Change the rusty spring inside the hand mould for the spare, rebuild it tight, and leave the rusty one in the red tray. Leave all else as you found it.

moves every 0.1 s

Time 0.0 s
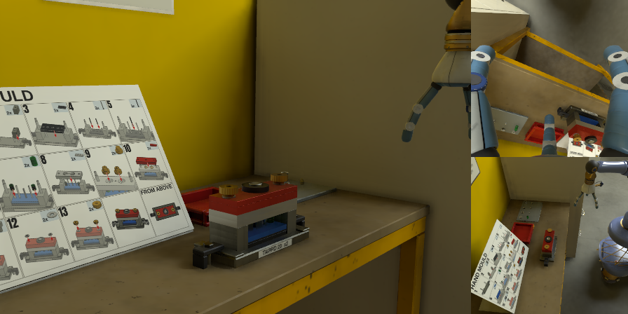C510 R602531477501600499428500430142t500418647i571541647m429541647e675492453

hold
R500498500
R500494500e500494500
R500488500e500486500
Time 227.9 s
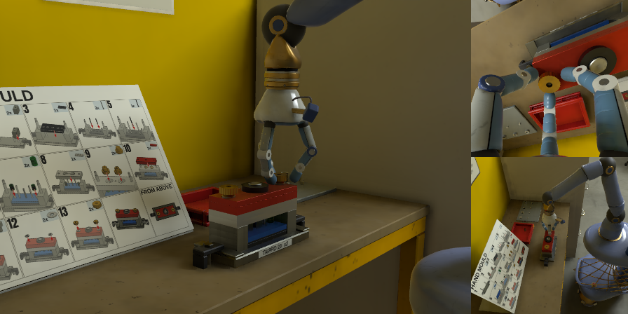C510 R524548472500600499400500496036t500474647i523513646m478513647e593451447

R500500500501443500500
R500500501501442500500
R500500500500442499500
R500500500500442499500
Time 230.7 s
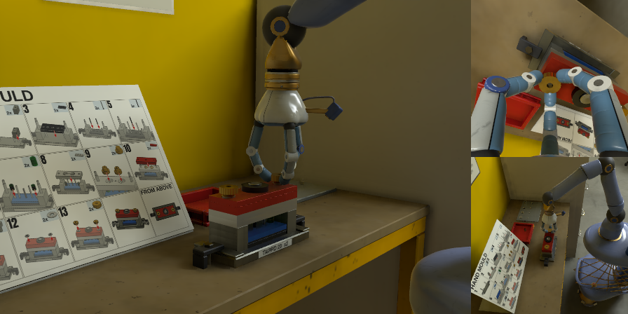C510 R524548473500600500424500435022t500481645i518509645m484511645e595452450

R500498500499549500500
R500498500499549500500
R500499500500541500500
R500498500500533500500
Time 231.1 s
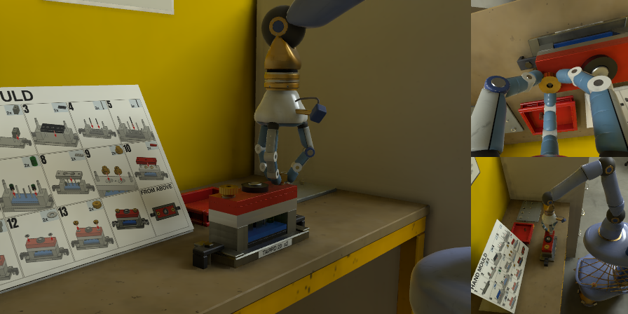C510 R524548473500600500400500496022t500481645i517509645m484511645e594451448

R500498500500530500500
R500499500500528500500
R500498500500528501500i467485476m530478475
R500498500500528501500
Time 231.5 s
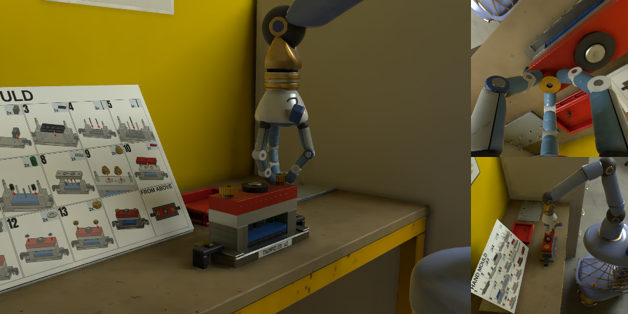C510 R524548473500600500408500539022t500481645i517509645m484510645e593451446

R500498500500529500500
R500498500500529500500
R500498500500529500500
R500498500500528500500
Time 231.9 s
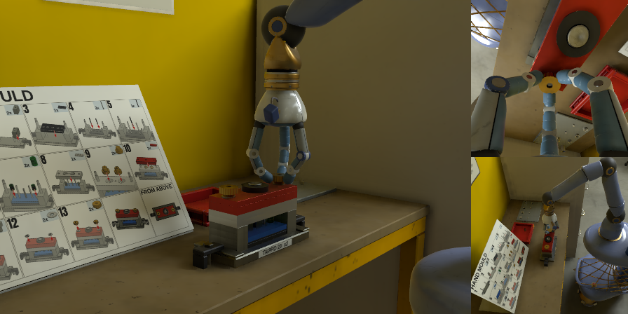C510 R524548472501600500434501575022t500481645i517510645m483510645e592451445

R500498501500528500500
R500498500500528501500
R500498500500529501500
R500498500500529500500
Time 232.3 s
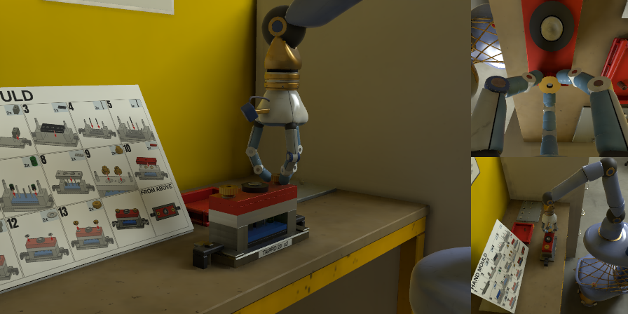C510 R524548472500600500472500596022t500481645i517510645m483510645e592451444

R500498501500528500500
R500498501500529500500
R500498500500529500500
R501498500500529500500
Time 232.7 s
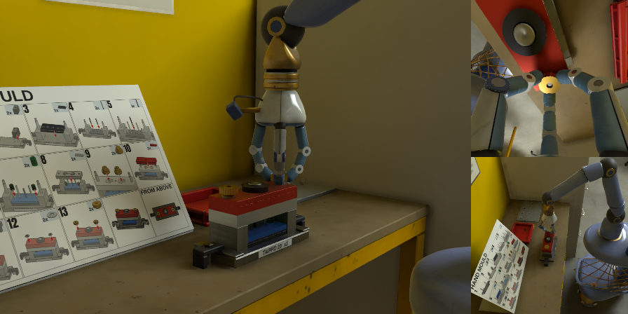C510 R524548472501600500516500599022t500481646i517509645m483510645e591451443

R501498500500529501500
R500498500500528501500
R500498500500528500500m530477475
R500498500500529500500
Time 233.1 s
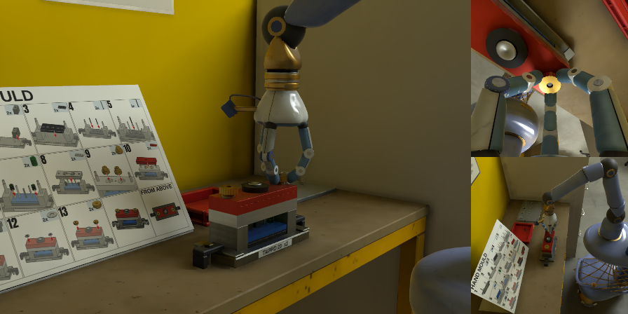C510 R524548472500600499556500583022t500481645i518508645m484511645e591451442

R500498500500529500500
R500498501500528500500i466486475m529475475
R500498501500521500500
R500498501500514500500i465488475m527474475
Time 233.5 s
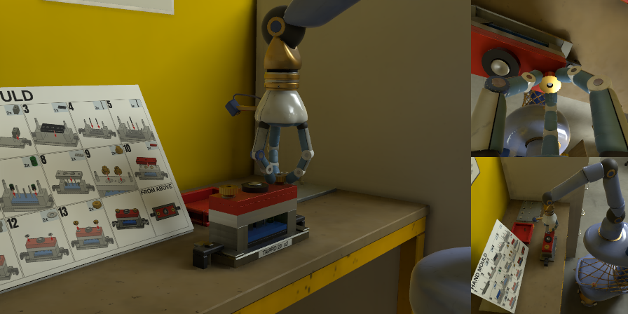C510 R524548472500600499581500559022t500481646i518507645m485512645e591451441

R500500500500497500500
hold
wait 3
R500499500t500519490i475489484m522481484
R500498500t500506498i492497497m507494497
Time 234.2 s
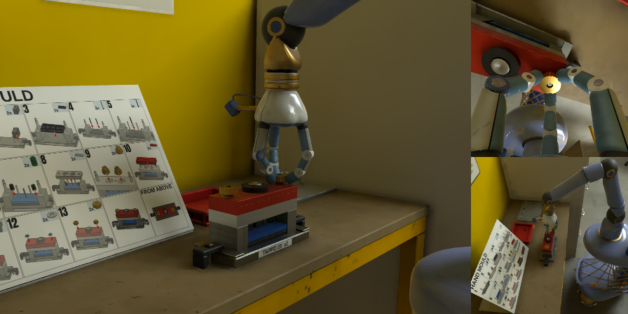C510 R524548472500600499578500563022t500481646i518508645m484511645e590451441

R500498500501501500500t500499500i500501500m499500500
R500497500t500499500i500501500m499500500
Rt500499499i501501499m499500499
R500497500t500498499i501501499m499500499
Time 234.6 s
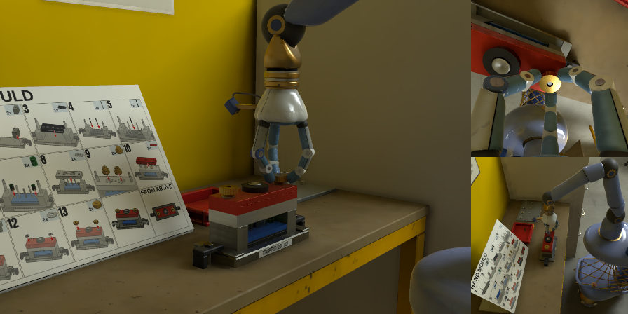C510 R524548472500600500578500562028t500479646i520510646m482512646e591451441

R501493500t500494500i505503500m494502500
R501487500t500487501i510507501m487506500
R502478499t500483501i514510501m484508501
R505471498t500482501i516511501m483509501
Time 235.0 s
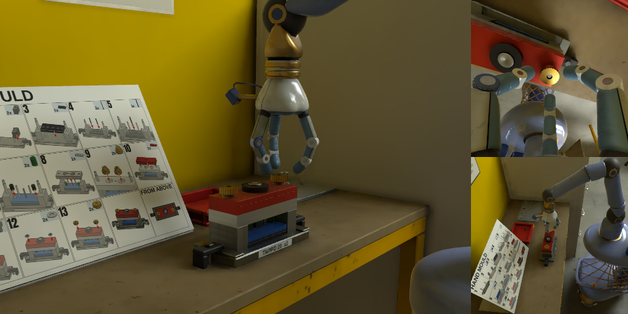C510 R524542472500600500578500562051t500466647i529516646m471517646e593450439

R513466493t500482500i516510500m484509500
R521466489t500487500i512507500
R524471488m493504500
R523479489
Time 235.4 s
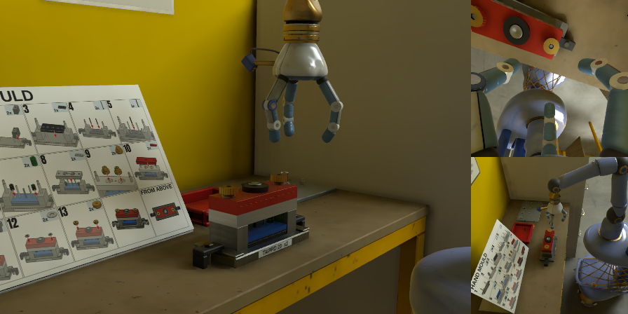C510 R532527468500600501578500562086t500448647i544525647m456526647e604447433

R518486491
R512491494
R506495497
hold
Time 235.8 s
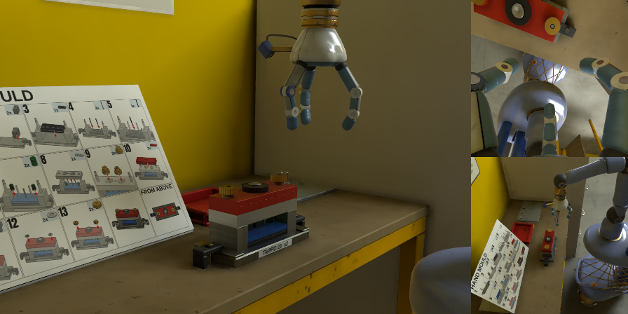C510 R538523466500600500578500562088t500448647i545526647m455526647e610446430

R500500500
hold
hold
hold
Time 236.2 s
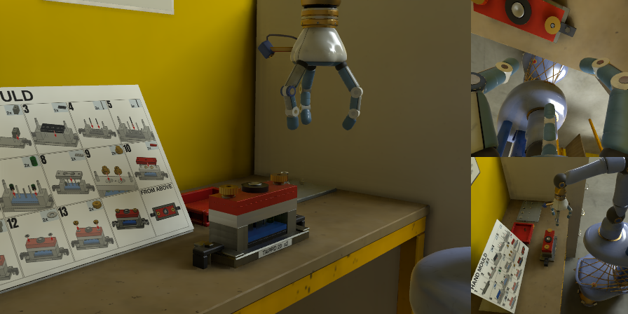C510 R538523465500600500578500562088t500448647i545526647m455526647e610446430

hold
hold
hold
hold
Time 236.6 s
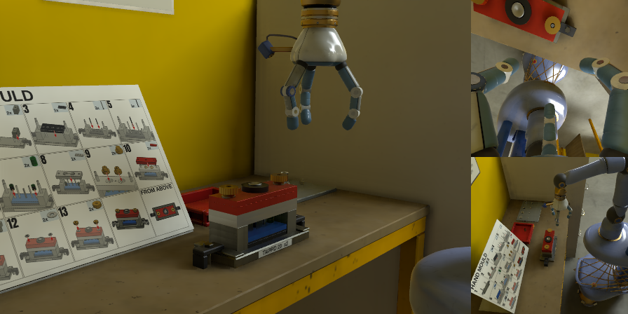C510 R538523465500600500578500562088t500448647i545526647m455526647e610446430

done
